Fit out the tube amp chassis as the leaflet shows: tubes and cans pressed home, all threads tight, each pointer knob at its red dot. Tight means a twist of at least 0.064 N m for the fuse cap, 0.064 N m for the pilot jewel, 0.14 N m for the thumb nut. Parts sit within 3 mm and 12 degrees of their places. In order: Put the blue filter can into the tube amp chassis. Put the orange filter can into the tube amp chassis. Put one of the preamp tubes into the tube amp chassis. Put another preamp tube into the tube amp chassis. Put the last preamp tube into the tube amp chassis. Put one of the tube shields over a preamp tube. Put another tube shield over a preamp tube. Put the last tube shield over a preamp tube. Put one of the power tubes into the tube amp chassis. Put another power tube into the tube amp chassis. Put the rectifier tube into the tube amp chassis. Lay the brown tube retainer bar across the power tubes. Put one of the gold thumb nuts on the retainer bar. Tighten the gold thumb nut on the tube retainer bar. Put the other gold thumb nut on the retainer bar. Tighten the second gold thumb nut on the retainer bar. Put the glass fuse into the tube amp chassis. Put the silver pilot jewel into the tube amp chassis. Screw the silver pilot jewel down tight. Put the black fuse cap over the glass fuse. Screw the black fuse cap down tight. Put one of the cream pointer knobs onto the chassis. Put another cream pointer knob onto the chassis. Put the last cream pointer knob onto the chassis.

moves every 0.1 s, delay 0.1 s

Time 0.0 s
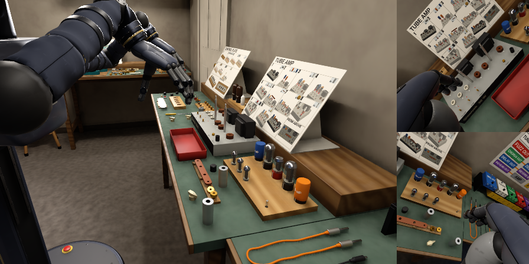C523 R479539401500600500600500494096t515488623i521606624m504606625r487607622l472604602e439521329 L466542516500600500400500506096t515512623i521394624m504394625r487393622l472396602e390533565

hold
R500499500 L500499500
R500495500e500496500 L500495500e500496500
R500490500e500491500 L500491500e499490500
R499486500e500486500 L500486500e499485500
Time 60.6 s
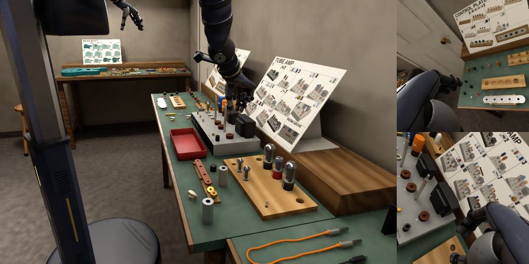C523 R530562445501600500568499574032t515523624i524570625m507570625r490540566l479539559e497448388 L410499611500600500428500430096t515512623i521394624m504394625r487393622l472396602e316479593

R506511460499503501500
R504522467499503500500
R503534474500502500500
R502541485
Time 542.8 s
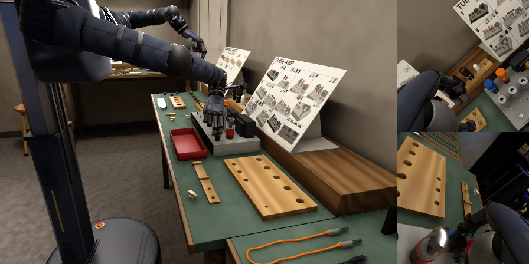C523 R517590467499599490485490402016t513530624i524560626m506561625r491540562l479539556e483522433 L495534562500600500400500493031t515476624i524431625m506430625r490460566l479461559e407490612

R500500500t500496500i500504500m500504500
Rt501492500i500511499m500508500r500500502l500500502
Rt502495500i500509499l500500503
Ri500506499
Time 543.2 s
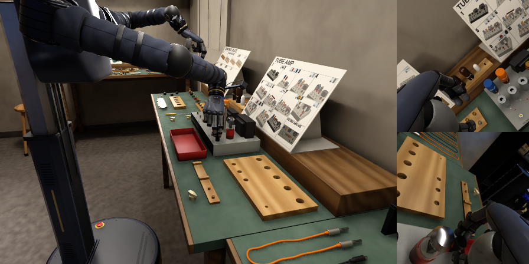C523 R517590467499599490485490402025t513525624i524565626m506566625r491540563l479539556e483522433 L495534562500600500400500493031t515476624i524431625m506430625r490460566l479461559e407490612

Rr499500502
R500500500500496500500l500500501
R500500500500479500500i500499500
R499500499500460500500r500501501
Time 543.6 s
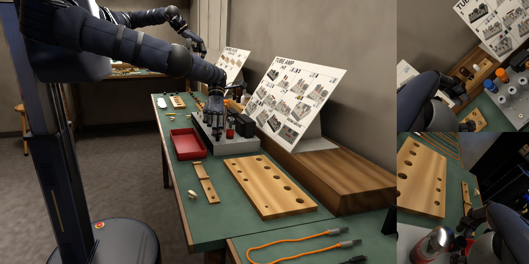C523 R517590467499599490487490401034t514522624i524571625m506570625r490539565l479539559e483521433 L495534562500600500400500493031t515476624i524431625m506430625r490460566l479461559e407490612

R499500499500450500500t501501500
R499499499500448500500e508479467
R499499499500448500500
R499500499500449500500e505475464
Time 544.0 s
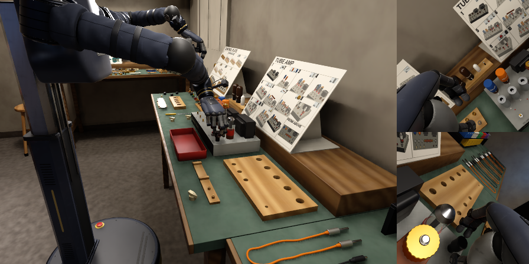C523 R517590467506599491551489415033t515523624i524571625m506570625r490540566l479539559e486516421 L495534562500600500400500493031t515476624i524431625m506430625r490460566l479461559e407490612

R498501499500449500500
R498500499500452500500t500504500i500496500m501497500e499477462
R499499499500470500500t500505500m501496500
R500499500501489500500i500495500
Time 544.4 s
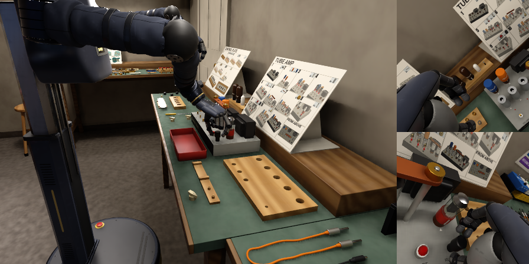C523 R517590467511599497596489473031t515524624i524570625m506570625r490540566l479539559e487506405 L495534562500600500400500493031t515476624i524431625m506430625r490460566l479461559e407490612

Rt500504500i500496500m500496500
Rt500504500i500496500m500496500
R500500500500501500500t500504500i499495500m500496500
R500500499t500504500i499495500m500496500
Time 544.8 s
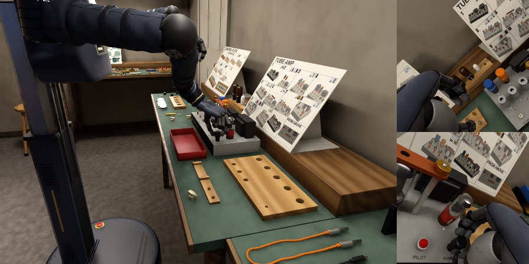C523 R517590467511599498598489483020t515529624i524564625m507565625r490540566l479539559e487504402 L495534562500600500400500493031t515476624i524431625m506430625r490460566l479461559e407490612

Rt500499500i500495500m500496500
Rt500504499i500499500m499499500
Rt500511496i499496498m499497498r500500498l500501498
Rt501518494i498494497m499495497r500500497l501500497
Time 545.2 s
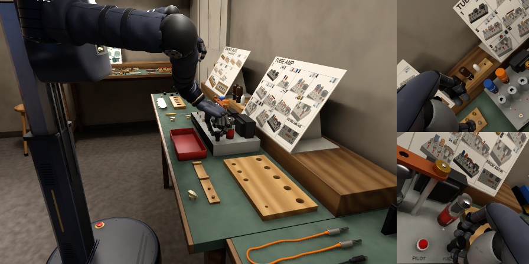C523 R517590467511599498598489482017t515530625i524561626m506562625r490540566l479539559e487504403 L495534562500600500400500493031t515476624i524431625m506430625r490460566l479461559e407490612

Rt501518494i498493497m500494497l501501497
R501500499500504500500i499492497m500493497r500500497l501501497
R502499500500521500500t501516495r500500497e502508518
R502499500500540500500l500500498
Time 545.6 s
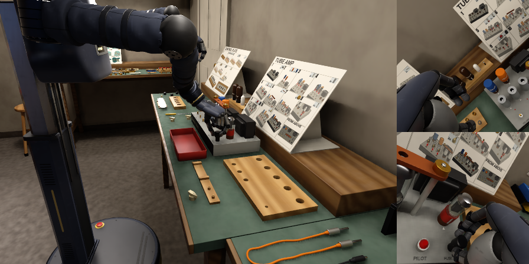C523 R517590467510599498597490477014t515532624i524561625m506561624r490540562l479540556e487505403 L494534562500600500400500493031t515476624i524431625m506430625r490460566l479461559e407490612

R502499501500550500500m500494498r500500497l500500498e500522539
R502499500500553500500
R501499500500553500500t503517495r500501497l500501498
R501500499499553500500e492523536
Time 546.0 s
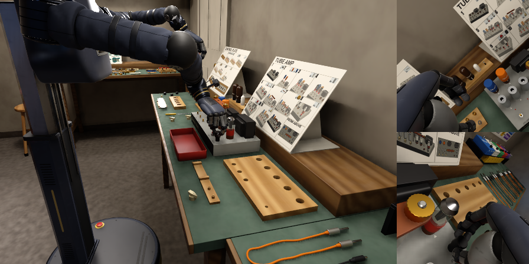C523 R517590468506600492557490418014t514532624i524560625m506562625r490540559l479540553e487513417 L495534562500600500400500493031t515476624i524431625m506430625r490460566l479461559e407490612

R501500499499552500500
R500499499500548500500t503513497i499495499m500495498l500500499
R500499499500530500500t501504499i500498500m500498500l501500500
R499500499500511500500t499499500i500501500m500501500r500500501l500500501
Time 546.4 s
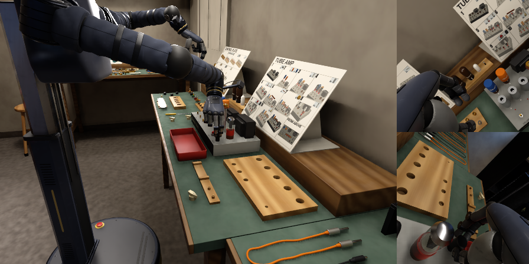C523 R517590467499599490489490401015t515531624i524561625m506561625r490541558l478541552e483522431 L495534562500600500400500493031t515476624i524431625m506430625r490460566l479461559e407490612

Rt499498500i500502500m500502500l500500501
R499500499500500500500t500497500i500503500m500504500
R500500500t500497500i500504500m500505500
Rt501494500i500507500m500507500r500500502l500500502e501496501
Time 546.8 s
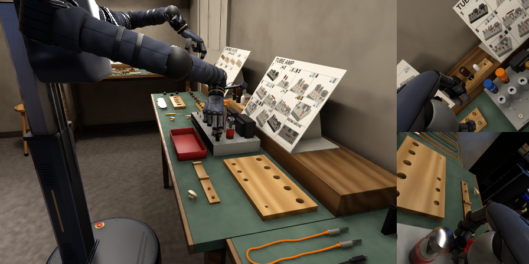C523 R517590467498599490485490402021t514528624i524563625m506565625r490541559l478541553e483523432 L495534562500600500400500493031t515476624i524431625m506430625r490460566l479461559e407490612

Rr500498503l500500503
Ri499505500r500498503l501498505
Rt500499500r500498503
Rr500500502l501499503
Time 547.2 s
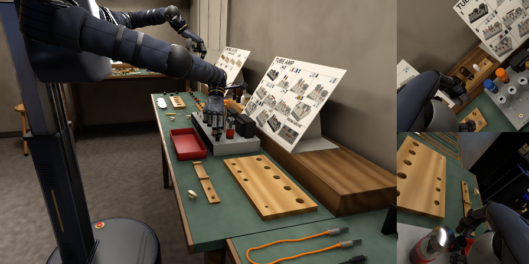C523 R517590467498599490485490402032t515523624i524570625m506570625r490539562l479540557e483522433 L495534562500600500400500493031t515476624i524431625m506430625r490460566l479461559e407490612

Rr500500502l500500502
hold
Rr500501501
Rr500501501
R500500500500497500500
R500499500500479500500r500501501
R499499499500459500500
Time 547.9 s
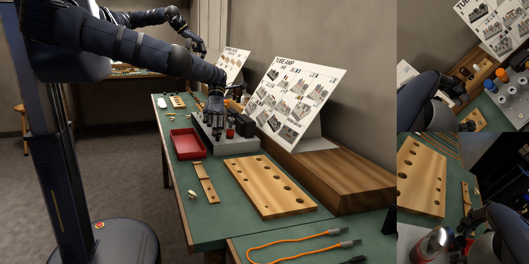C523 R517590467499599490487490401033t515523625i523571625m506570625r490540565l479539559e483522433 L495534562500600500400500493031t515476624i524431625m506430625r490460566l479461559e407490612

R498500499500450500500e509482469
R499500499500448500500
R499500499500448500500
R499500499500449500500e504477462
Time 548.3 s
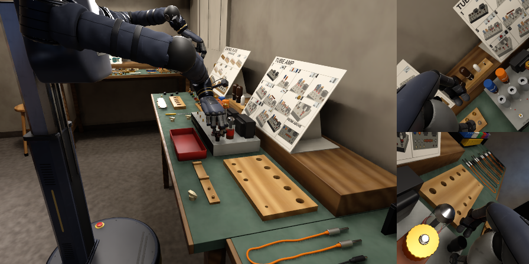C523 R517590467506599491552490415033t515523625i523571625m506571625r490540565l479539559e486515421 L495534562500600500400500493031t515476624i524431625m506430625r490460566l479461559e407490612

R499500499500449500500
R499500499500452500500t500505500i500497500m500496500e500474464
R498500499500470500500t500506500i500496500m500495500
hold
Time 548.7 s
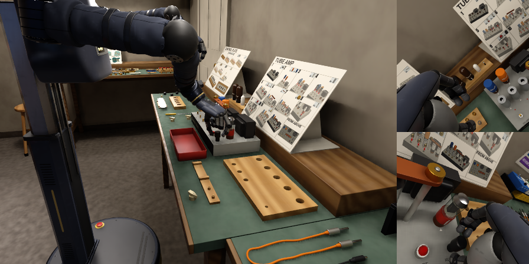C523 R517590467510599497596489473032t515523625i523570625m506570625r490540565l479539559e487506405 L495534562500600500400500493031t515476624i524431625m506430625r490460566l479461559e407490612

R500499501501499500500t500505500i500496500m500495500
Rt500505500i500496500m500495500
R501500500i500496500m500495500
Ri500496500m499500500
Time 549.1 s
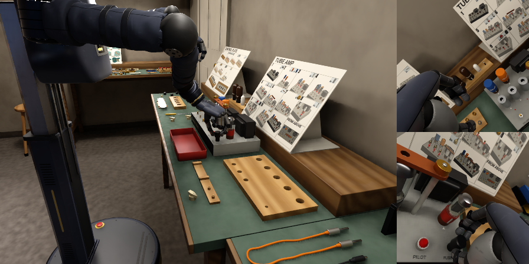C523 R517590467511599498598489482019t515530625i523565625m506564625r490540565l479539559e487504403 L495534562500600500400500493031t515476624i524431625m506430625r490460566l479461559e407490612

Rt500500499i500496501m500501500
R500500500500504500500t500503499i500501500m500499499
R501500500500521500500t501509498i499498499m500495499l500500499
R501500500500540500500t501515496i499495497m500493497r500500497l501500497e501520531
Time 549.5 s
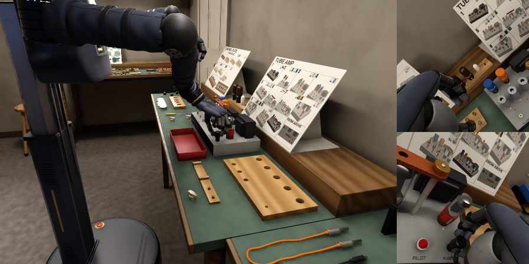C523 R517590467510599498597489480018t515530624i524563626m506563625r490540565l479539559e487504403 L495534562500600500400500493031t515476624i524431625m506430625r490460566l479461559e407490612

R501500501500550500500t501512497i500496499m500495499
R501500501500553500500t502513496i500495498m500495498e497524539
R502500500500553500500t503515496r499500497l500500498
R502500500499552500500t504516495i499494498m500493497l500500498
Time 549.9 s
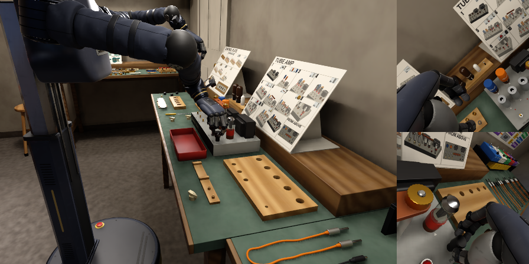C523 R517590467507600493565490424015t513532624i524562625m506561625r491540563l479539557e487514417 L494534562500600500400500493031t515476624i524431625m506430625r490460566l479461559e407490612

R502500500499552500500t504518494r500500497l500500498e491518534
R502500499500549500500t503513496i499495499m500494498
R501499499500532500500t501504499i500498499m500498499r500500501l501500500
Rt500499500i500501500m500501500l500500501
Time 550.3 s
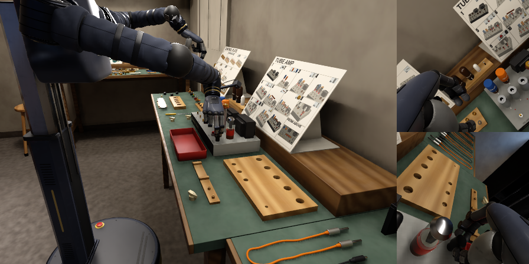C523 R517590468499600490496490401014t514532624i524562625m507561625r490540560l479539554e483522431 L494534562500600500400500493031t515476624i524431625m506430625r490460566l479461559e407490612

Rt500497500i500502500m500502500
Rt500497500i500503500m500503500
R500500499t500496500i500504500m500505500
Rt501493500i500506500m500508500r500500502l500500502
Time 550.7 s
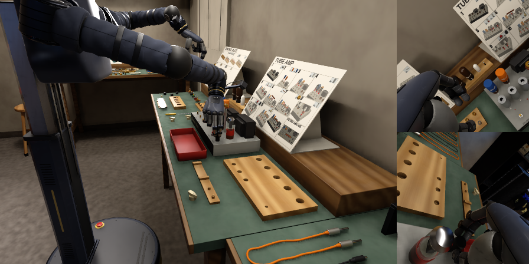C523 R517590467498599490486490402020t513529624i524564625m507563625r490540561l478539555e483522433 L495534562500600500400500493031t515476624i524431625m506430625r490460566l479461559e407490612

Rt501495500
Rt502497500r500501503l501499502
Ri499502500r500500502l501500502
R500500500500497500500r500500502
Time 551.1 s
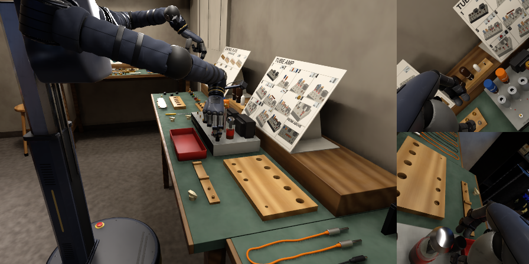C523 R517590467498599490486490402032t514523624i524570625m507570625r490540563l478539557e483522432 L495534562500600500400500493031t515476624i524431625m506430625r490460566l479461559e407490612

R500500500500479500500r500500502e505491489
R500500500500459500500l500500501
R498500499500450500500
R498500499500449500500
